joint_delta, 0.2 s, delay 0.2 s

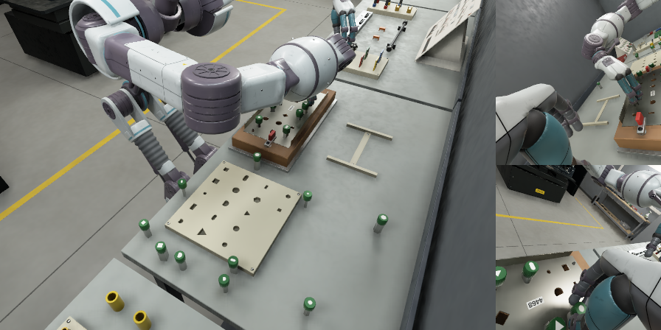R joints 126 15 -99 100 125 -56 -58, 543 216 931, 0 4 -100, -64 76 3, 14, tips 21 40 153, 34 72 154, 9 76 154. L joints 147 111 -107 119 -54 53 133, 523 484 1028, 29 -29 -91, -64 65 -41, 50, tips 21 -23 154, 30 -93 154, 6 -93 154. Torso joints 374. Base. Camera 925 -699 1567, -41 57 -71, 82 58 0

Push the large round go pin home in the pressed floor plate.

R499499500499500500500504t500497500i500502500m500502500 L500500500500500500500499t500500500 B500500500
